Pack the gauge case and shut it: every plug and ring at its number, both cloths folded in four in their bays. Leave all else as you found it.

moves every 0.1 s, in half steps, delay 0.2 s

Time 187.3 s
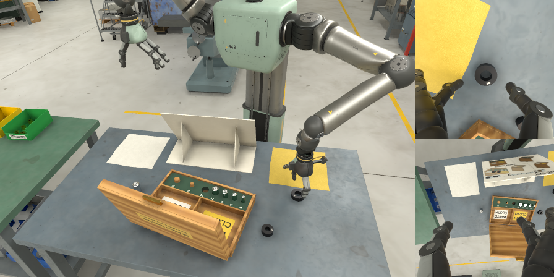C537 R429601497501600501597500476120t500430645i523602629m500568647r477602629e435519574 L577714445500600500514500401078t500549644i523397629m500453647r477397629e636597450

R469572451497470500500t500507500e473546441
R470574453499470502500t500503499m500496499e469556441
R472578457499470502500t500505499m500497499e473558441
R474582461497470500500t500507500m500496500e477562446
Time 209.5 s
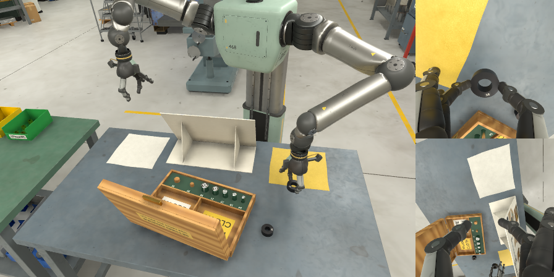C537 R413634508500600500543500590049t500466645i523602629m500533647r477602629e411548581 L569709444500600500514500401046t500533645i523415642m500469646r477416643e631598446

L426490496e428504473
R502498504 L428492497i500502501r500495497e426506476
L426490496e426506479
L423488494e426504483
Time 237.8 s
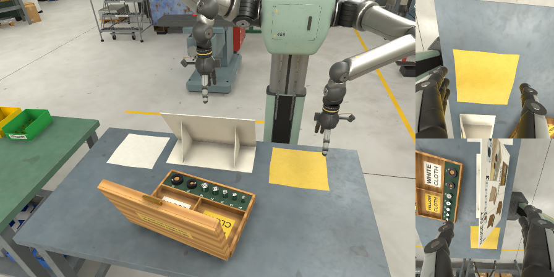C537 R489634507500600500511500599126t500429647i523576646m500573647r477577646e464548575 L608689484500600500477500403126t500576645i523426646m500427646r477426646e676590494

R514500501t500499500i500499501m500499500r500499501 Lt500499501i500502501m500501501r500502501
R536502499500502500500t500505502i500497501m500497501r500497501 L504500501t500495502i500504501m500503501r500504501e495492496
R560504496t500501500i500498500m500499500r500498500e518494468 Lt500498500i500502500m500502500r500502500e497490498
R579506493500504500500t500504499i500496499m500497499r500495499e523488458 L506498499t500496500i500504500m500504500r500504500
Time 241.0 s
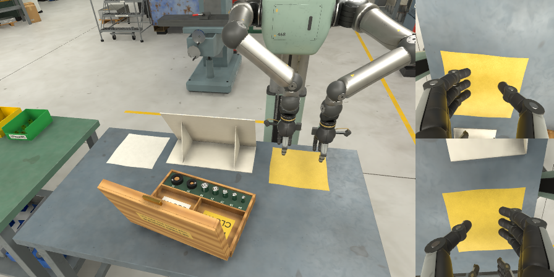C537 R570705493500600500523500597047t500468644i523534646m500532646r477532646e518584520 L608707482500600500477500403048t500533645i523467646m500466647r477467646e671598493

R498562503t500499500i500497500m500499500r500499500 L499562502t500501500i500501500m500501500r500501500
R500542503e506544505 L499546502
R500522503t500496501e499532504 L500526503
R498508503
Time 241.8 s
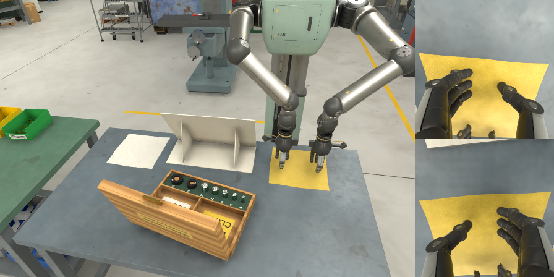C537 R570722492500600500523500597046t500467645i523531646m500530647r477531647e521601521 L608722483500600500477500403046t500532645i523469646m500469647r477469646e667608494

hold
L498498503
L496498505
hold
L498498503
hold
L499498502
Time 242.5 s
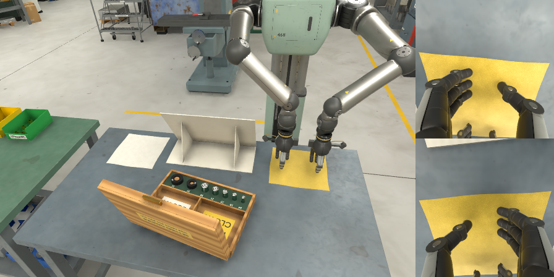C537 R570722492500600500523500597046t500467645i523531646m500530647r477531647e521601521 L607722483500600500477500403046t500532645i523469646m500469647r477469646e667608494

L499500502
R499504502 L499504502
R499510502 L499510502
R498512503 L499512502
R498512503 L500512503
R499512502 L500512503
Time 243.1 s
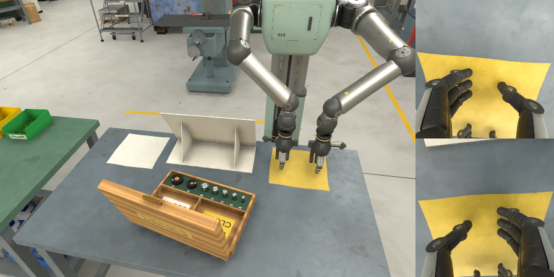C537 R570724492500600500524500597046t500467645i523531646m500531647r477531647e522602521 L607723483500600500477500403046t500532645i523469646m500469647r477469646e667609495

R499510502 L499510502
L500510500
R499508502i500501501 L500508500
R499506502 L500506500r500499501
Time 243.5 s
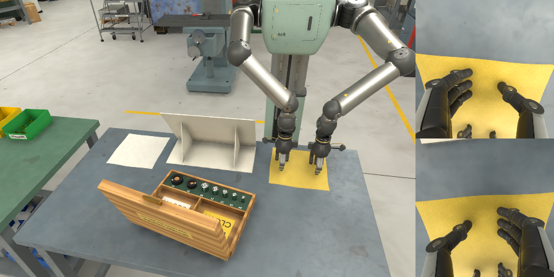C537 R570725492500600500523500597046t500467645i523530646m500530646r477531646e522603521 L607725483500600500476500403045t500533645i523470646m500469646r477470646e666610495

Rm500501501 L500504500
R498504503500502500500r500501501 Lt500500501i500499501
hold
L499502502m500500501
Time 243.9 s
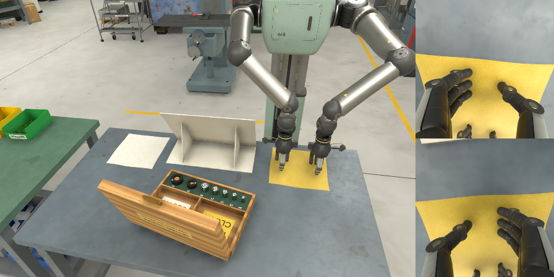C537 R570725492500600500524500597046t500467645i523531646m500531646r477531646e522603521 L607725483500600500476500403046t500532645i523469646m500469646r477469646e666610495

hold
R498502503t500500499 Lt500501500
Rm500501500
Rr500501500
Rt500500501i500501500 Lt500501500
Rm500501500 Lt500501500
hold
Lt500501500
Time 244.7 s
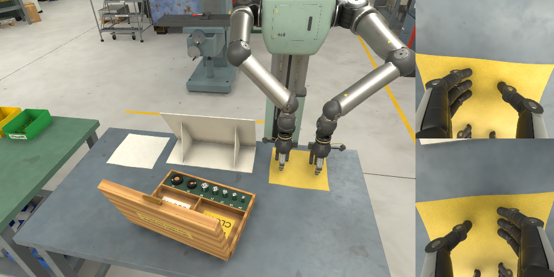C537 R570725492500600500524500597046t500467645i523531647m500531647r477531647e522603521 L607725483500600500476500403046t500533645i523469647m500469647r477469647e666610495

hold
R500504503502500501500t500500499 L500502503500500500500
R499504502503500500500i500502500
L500504500501500498500t500499500m500500499r500499500
Ri500501500
Li500500499
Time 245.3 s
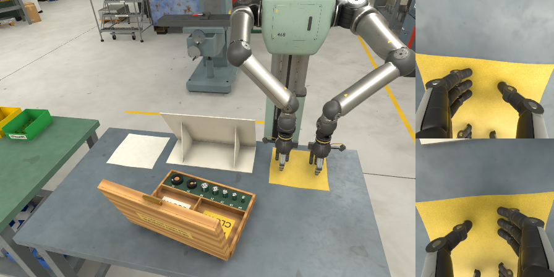C537 R570725492500600501524499597046t500468644i523531647m500531647r477531647e522603521 L607725483500600501476501403046t500533645i523469647m500469647r477469647e665610495

Lt500501500
R499504504 Lm500500501
Rt500500501i500500501
L500502503
Rt500500501
Rr500499500 Lr500501500
Rt500501500i500498500m500498500r500498500 Lt500499501i500501501m500502500r500502500
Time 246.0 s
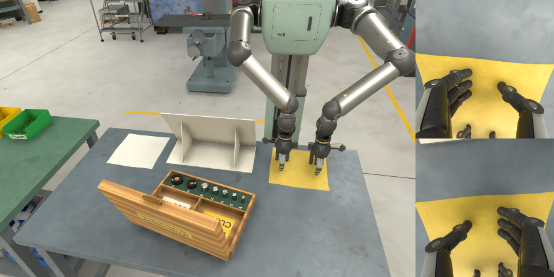C537 R570725492500600501524499597046t500467645i523531647m500531647r477531647e522603521 L607725482501600501476501403045t500532645i523469646m500470647r477469647e665610495

Rt500504500 Lt500497500
R498504503t500511498i500494499m500494499r500495499 L500504503t500489498i500505499m500506499r500506499
Rt500518495i500490498m500491498r500491498 Lt500481495i500510498m500510498r500510498
Rt500519494i500489498m500490498r500489498 Lt500481495i500511498m500511498r500511498
Rt500513496i500491498m500492498 Lm500509498
Rt500490504i500504502m500504502r500504502 Lt500495500i500505500m500505500r500505500
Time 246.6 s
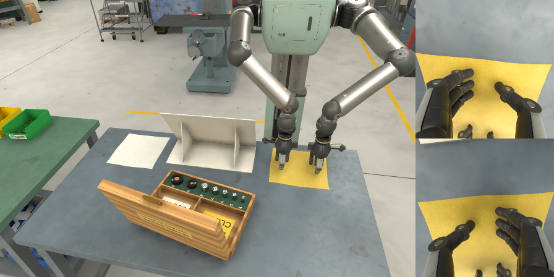C537 R570725492500600501524499597032t500476643i523526646m500526646r477526646e522603521 L607725483501600501476501403031t500524643i523474646m500475646r477474646e665610495

R499502502t500486505i500508502m500506502r500508502 Lt500514504i500493502m500492502r500492502
R499498502i500509502m500506502r500509502 L499498502i500491503r500490503
R499500504t500492502i500507502m500505502r500507502 Lt500513503i500490502m500490502r500489503
Rt500494501i500503501m500502501 Lt500507502i500492501m500494501r500492502
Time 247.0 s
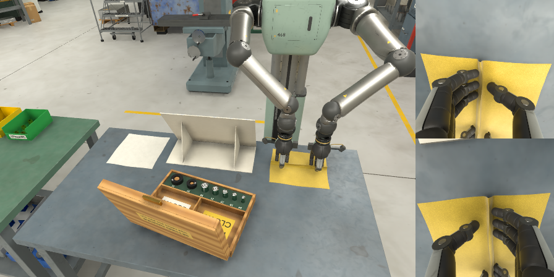C537 R570725492500600501524499597026t500479643i523522646m500523646r477523646e522603521 L607726483501600501476502403016t500515642i523480645m500482645r477481645e665610495

Rt500495501i500501500m500501500r500501500 Lt500505501m500498500r500494501
Rt500496501 Lt500504501m500501500
Lt500504501i500502500m500501500
Ri500499500r500499500 Li500503500
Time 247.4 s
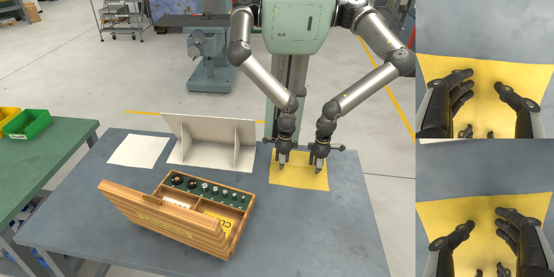C537 R570725492500600501524499597036t500472645i523527647m500526647r477528647e522603521 L607725482501600501476502403036t500526645i523470647m500472647r477472647e665610495

Li500503500r500498501
R499504502 L500504503t500503501i500502500r500499501
R499504502503500500500r500499500 L500504503503500500500
Lt500503501r500500501
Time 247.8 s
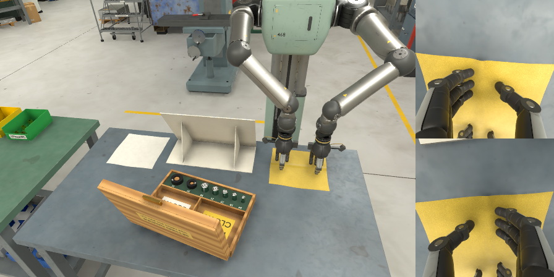C537 R570725492500600501524499597037t500472645i523527647m500527647r477527647e522603521 L607725482501600501476501403037t500528645i523472647m500473647r477471647e665610495

Lr500501500
R498506503 L500506503
Rt500501500i500498500m500498500r500498500 Lt500499500i500503500m500502500r500504499
R498504503t500504500i500495500m500495500r500495500 L500504503t500495500i500506500m500505500r500507499
Rt500505500i500495500r500495500 Lm500505500
Ri500495500m500495500r500495500 Lt500495500i500506500m500505500r500505500
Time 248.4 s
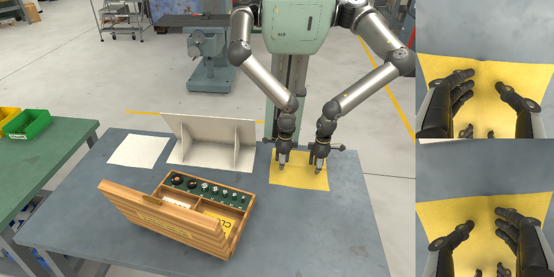C537 R570725492500600501524499597036t500472645i523526647m500526647r477526647e522603521 L607725482501600502476502403036t500528645i523475647m500474647r477474647e665610495

Rt500504500i500495500m500495500r500495500 L502504504t500495500i500506500m500505500r500505500
Rt500504500i500495500m500495500r500495500 Li500506500m500505500r500505500
Rt500504500i500495500m500495500r500495500 Lt500496501i500506500m500505500r500505500
R499504504t500504500i500495500m500495500r500495500 Lt500496501i500506500m500505500r500505500
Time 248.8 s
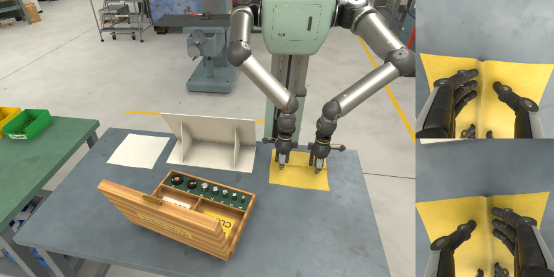C537 R570725492500600501524499597027t500476645i523520647m500520647r477520647e522603521 L607725482501600502476502403026t500523645i523481647m500480647r477480647e665610495

Rt500504501i500495500m500495500r500495500 Lt500496500i500506500m500505500r500505500
Rt500504501i500495500m500495500r500495500 Lt500495500i500506500m500505500r500505500
Rt500504501i500495500m500495500r500495500 Lt500495500i500506500m500505500r500505500
Rt500504500i500495500m500495500r500495500 Li500506500m500505500r500505500
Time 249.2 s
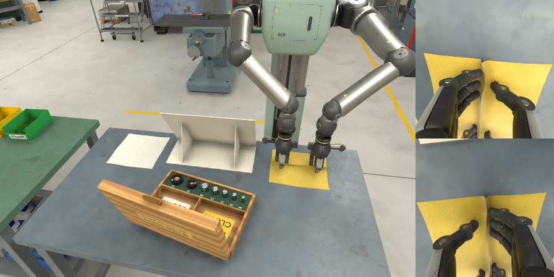C537 R570725492500600502524498597015t500481645i523514647m500514647r477514647e522603521 L607725482501600502476502403014t500518645i523489647m500486647r477486647e665610495

Rt500505500i500495500m500495500r500495500 Lt500496501i500506500m500505500r500505500
Rt500504500i500495500m500495500r500495500 Lt500496501i500506500m500505500r500505500
Rt500504501i500495500m500495500r500495500 Lt500496501i500505500m500505500r500505500
Rt500504501i500495500m500495500r500495500 Lt500495500m500505500r500505500
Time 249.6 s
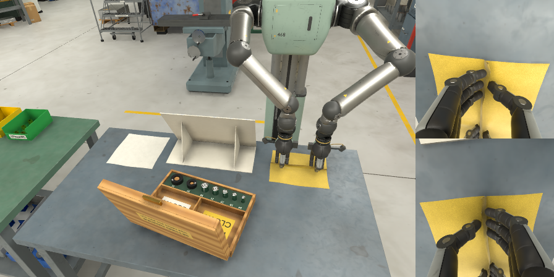C537 R570725492500600502524498597006t500485644i523509647m500509647r477509647e522603521 L607725482501600502476502403004t500513645i523495647m500491647r477491647e665610495

Rt500504500i500495500m500495500r500495500 Lt500499500m500506500r500506500
Rt500501500i500499500m500498500r500499500 Lt500496498i500502499m500504498r500502499
Rt500505498i500498499m500496498r500498499 Lt500492497i500503498m500506497r500502498
Rt500509496i500497498m500494497r500497498 Lt500490496i500504498m500506497r500502498
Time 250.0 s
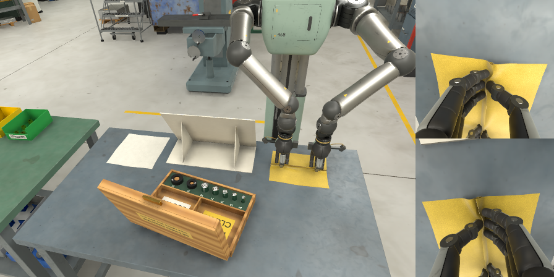C537 R570725492500600502524498597000t500488645i523503647m500505648r477503647e522603521 L607725482501600502476502403000t500511646i523499647m500494648r477497647e665610495

Ri500496498r500496498
L501506506
Rm500493498
hold
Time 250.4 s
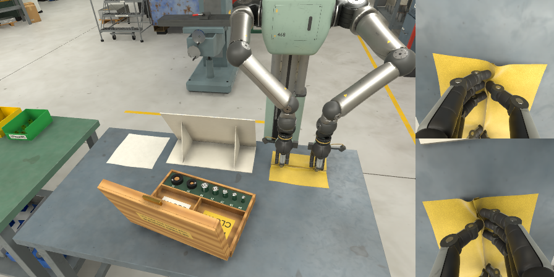C537 R570725492500600502524498597000t500489645i523500645m500506647r477500646e522603521 L607725482501600502476502403000t500510645i523503645m500493647r477499645e665610495

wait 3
Rt500513494i500497498m500490496r500496498 Lt500486494i500503498m500510496r500504498
Rt500520490i500494497m500487494r500493496 Lt500479489i500507496m500514494r500508496
Rt500521489i500494497m500486494r500493496 Lt500478488
Lm500515494
hold
